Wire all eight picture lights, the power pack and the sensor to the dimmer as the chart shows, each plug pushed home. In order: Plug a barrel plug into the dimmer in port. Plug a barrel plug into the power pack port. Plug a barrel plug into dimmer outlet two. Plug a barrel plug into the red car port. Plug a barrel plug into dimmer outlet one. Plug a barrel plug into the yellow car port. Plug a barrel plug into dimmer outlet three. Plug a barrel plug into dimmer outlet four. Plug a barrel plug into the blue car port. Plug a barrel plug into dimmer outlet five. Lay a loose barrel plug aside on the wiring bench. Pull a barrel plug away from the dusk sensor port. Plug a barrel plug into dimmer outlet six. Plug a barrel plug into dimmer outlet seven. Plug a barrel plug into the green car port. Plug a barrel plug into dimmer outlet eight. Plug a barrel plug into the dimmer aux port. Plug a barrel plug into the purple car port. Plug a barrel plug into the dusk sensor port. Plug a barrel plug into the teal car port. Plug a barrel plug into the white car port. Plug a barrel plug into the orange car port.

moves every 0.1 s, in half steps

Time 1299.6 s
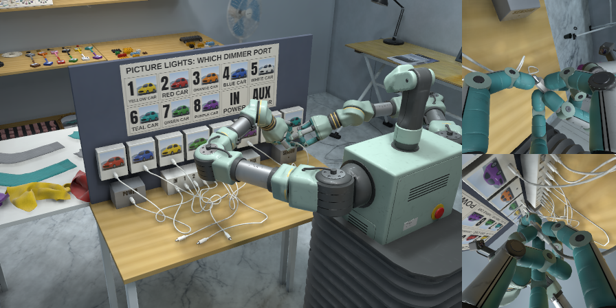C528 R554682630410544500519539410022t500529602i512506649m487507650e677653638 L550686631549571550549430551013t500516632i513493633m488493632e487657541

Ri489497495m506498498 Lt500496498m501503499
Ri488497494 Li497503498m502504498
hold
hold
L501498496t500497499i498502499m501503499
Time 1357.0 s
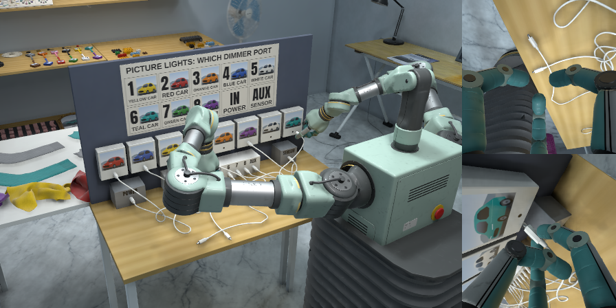C528 R569696670453575546529563428019t500529603i507502646m484506651e662625636 L479686543499600500439500579028t500522632i519489633m482489633e475639474

hold
hold
hold
hold
hold
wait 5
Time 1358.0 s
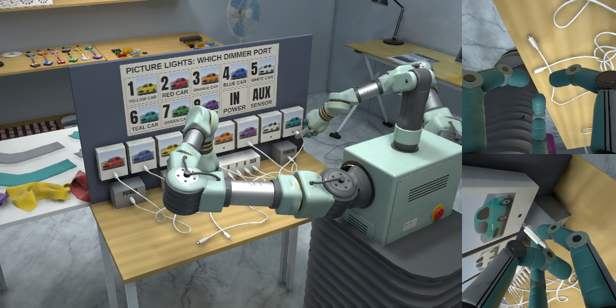C528 R569696670453575546529563428019t500529603i506502645m484506651e662625636 L480686543499600500439500579028t500522632i519489633m482489633e475639474

hold
hold
hold
hold
hold
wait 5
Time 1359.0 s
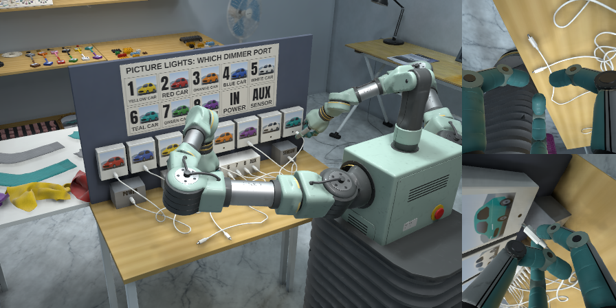C528 R569696670453575546529563428019t500529603i506502645m484506651e662625636 L480686543499600500439500579028t500522632i519489633m482489633e475639474

hold
hold
hold
hold
hold
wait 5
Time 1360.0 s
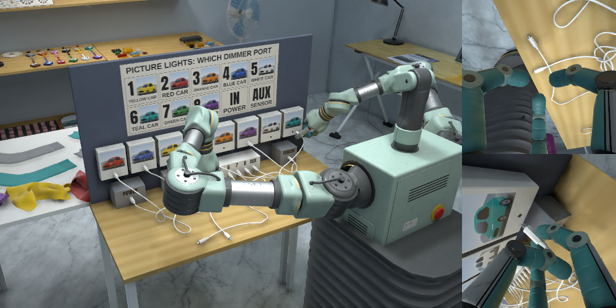C528 R569696670453575546529563428019t500529603i506502645m484506651e662625636 L480686543499600500439500579028t500522632i519489633m482489633e475639474

hold
hold
hold
hold
hold
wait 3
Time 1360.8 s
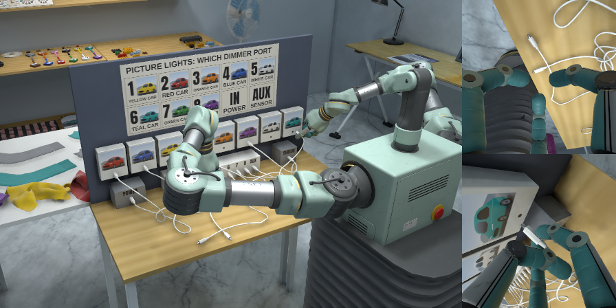C528 R569696670453575546529563428019t500529602i506501645m484506651e662625636 L480686543499600500439500579028t500522632i519489633m482489633e475639474

hold
hold
hold
hold
hold
hold
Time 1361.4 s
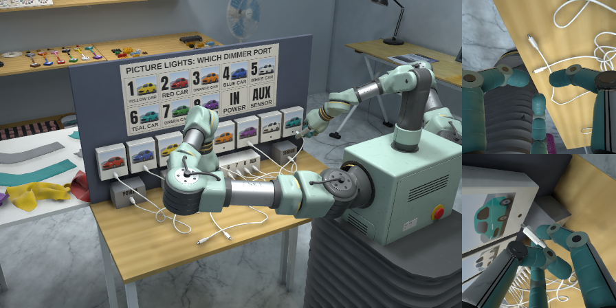C528 R569696670453575546529563428019t500529602i506501645m484506651e662625636 L480686543499600500439500579028t500522632i519489633m482489633e475639474

hold
hold
hold
R500498502498500500500
R497500505
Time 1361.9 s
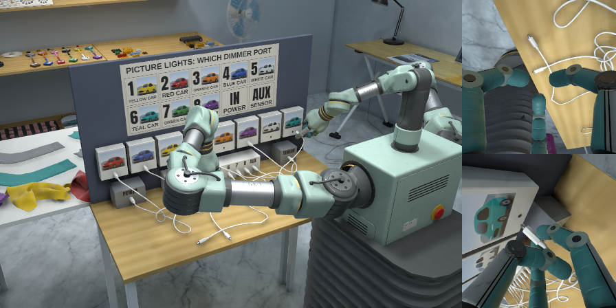C528 R569696670453576546529562427018t500529602i506501645m484506651e662625636 L480686543499600500439500579028t500522632i519489633m482489633e475639474

R496502507497500497500
R496504507497500497500
R496502507497500497500
R496502507496502499500
Rt500499499i505503503
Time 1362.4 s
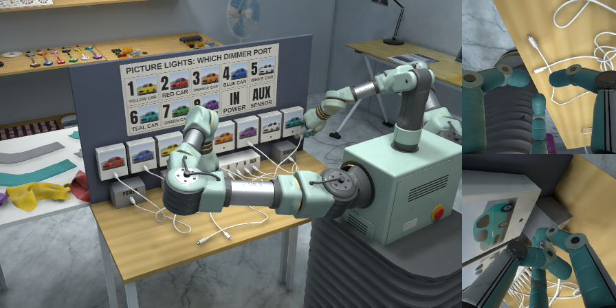C528 R568697672455578544530559425013t500529602i502502644m490505649e660625636 L479686543499600500439500579028t500522632i519489633m482489633e475639474

R501498502498500500500
Rt500499498i505502502
Rt500500498i502501501
Rt500500499
hold
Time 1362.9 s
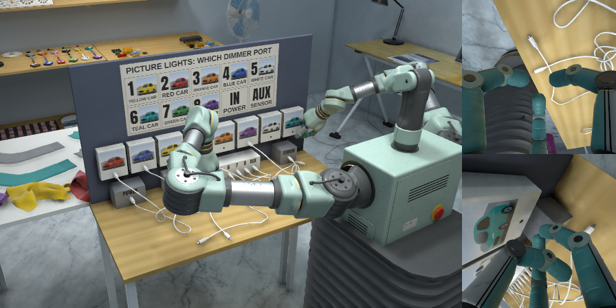C528 R567697672455578543530559425015t500528600i508504647m492504648e659625636 L480686543499600500439500579028t500522632i519489633m482489633e475639474

Rt500500501
hold
R504496499497500497500t500500498
R504496499493500496500t500499498
R504494499
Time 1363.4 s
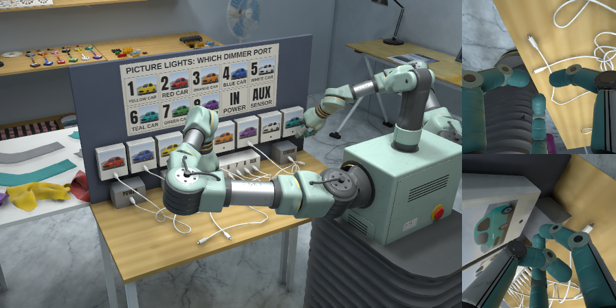C528 R568697672456580541531556424014t500527599i508504647m492504648e659625636 L480686543499600500439500579028t500522632i519489633m482489633e475639474

Rt500499499
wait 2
Rt500501501
Rt500501502
Rt500501502
Ri505503500m495503500
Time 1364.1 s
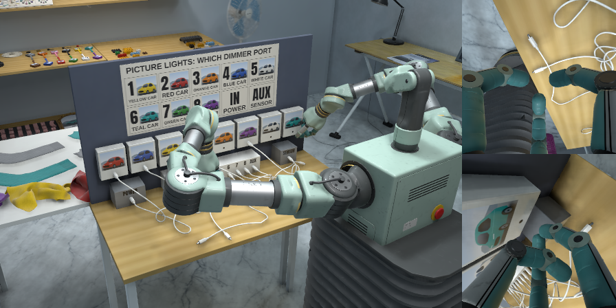C528 R568697672456580541531556423015t500528600i508504647m492504648e659625636 L480686543499600500439500579028t500522632i519489633m482489633e475639474

Rt500500498
Rt500499498
Ri505503500m495503500
Ri505503500m495503500
hold
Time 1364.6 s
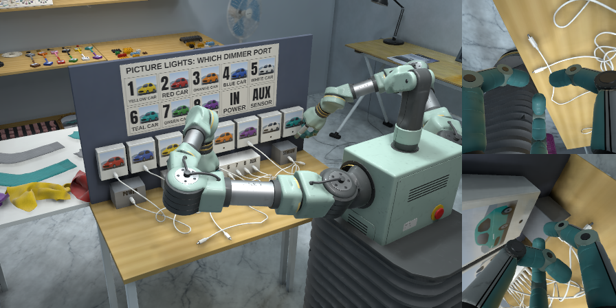C528 R568697672456580541531556423024t500527598i514508647m486508648e659625636 L480686543499600500439500579028t500522632i519489633m482489633e475639474

Rm498501499
Rt500501501
Rt500501502
Rt500501502
Rt500501502
Rt500501503
Rt500500502
hold
R503498497
R510496484
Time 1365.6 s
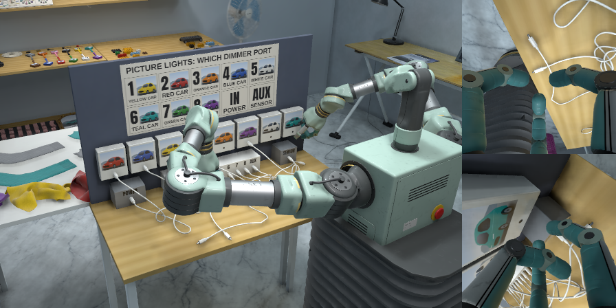C528 R568697672456580541531556423028t500528602i517510647m484509647e659625636 L479686543499600500439500579028t500522632i519489633m482489633e475639474

R518494467e511488496
R530494449500502500500
R535494438498504500500
R531496446494516501500
R524496460489528504500
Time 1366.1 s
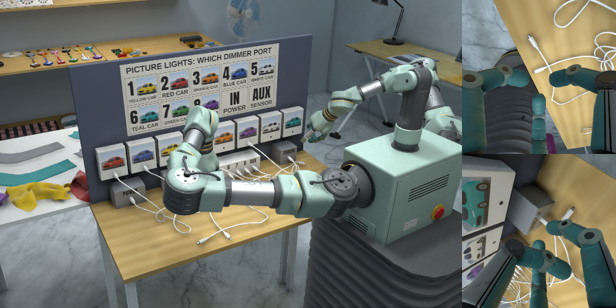C528 R574696661459581541527554420028t500528602i517510647m484509647e664622635 L480686543499600500439500579028t500522632i519489633m482489633e475638474

R516498477487536505500
R512498484486538507500
R511500488486538507500e484496500
R509498488486538507500
R509498490488538507500
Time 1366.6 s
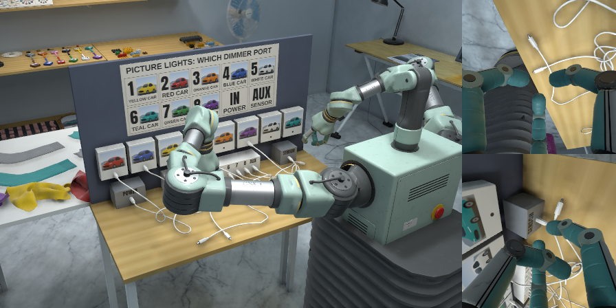C528 R576696658467584544499546411028t500528602i517510647m484509647e662621635 L480686543499600500439500579028t500522632i519489633m482489633e475638474

R508498492488538509500
R508498494490538510500
R507498496490538510500
R507498496491538510500
R507500496491538512500
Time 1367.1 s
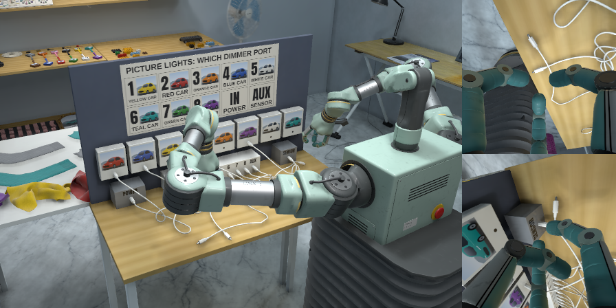C528 R578696657474585546469537413028t500528602i517510647m484509647e660622635 L479686543499600500439500579028t500522632i519489633m482489633e475638474

R505500495493538513500
R505500495493538513500e481502502
R503498495495538511500
R501500496495540511500
R499502496495540511500
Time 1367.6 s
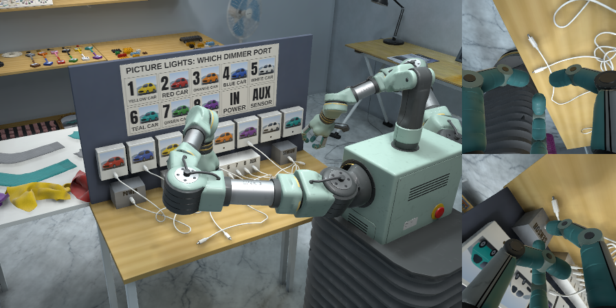C528 R578697656480585549440529425028t500528602i517510647m484509647e656622636 L479686543499600500439500579028t500522632i519489633m482489633e475638474

R497504495497540512500
R496504493497538512500
R494504492499538512500
R494506492499538512500
R494508490499540512500
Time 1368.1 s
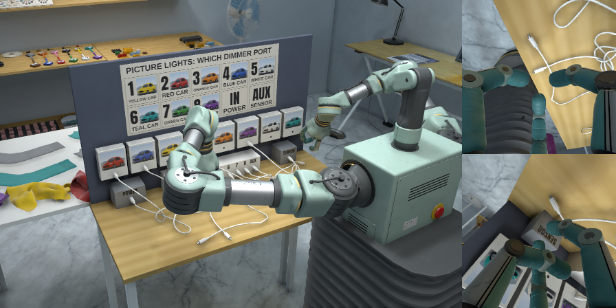C528 R577699655488585552418521446028t500528602i517510647m484509647e650624636 L479686543499600500439500579028t500522632i519489633m482489633e475638474

R492510490501540513500
R490510490501540513500
R488514491504538511500
R487516493504538511500e452514495
R485522492504538511500
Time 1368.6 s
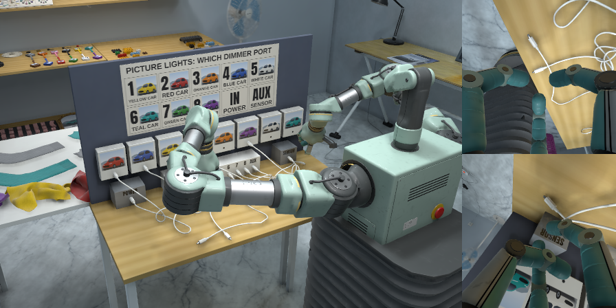C528 R574702653497583556404513474028t500528602i517510647m484509647e641627636 L479686543499600500439500579028t500522632i519489633m482489633e475638474

R487530495504538511500
R489544504504530507500
R491558512503518505500
R498562518501508502500
R502550519
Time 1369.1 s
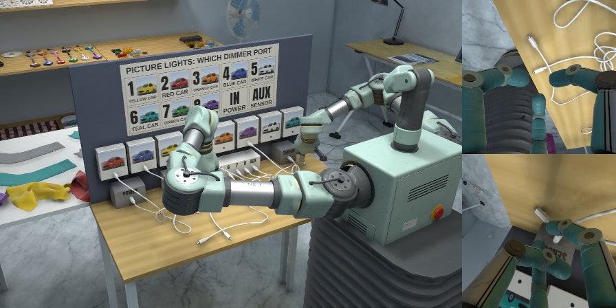C528 R571714655503582557401509492028t500528603i517510647m484509647e633636636 L479686543499600500439500579028t500522632i519489633m482489633e475639474

R503530513
hold
hold
hold
hold
hold
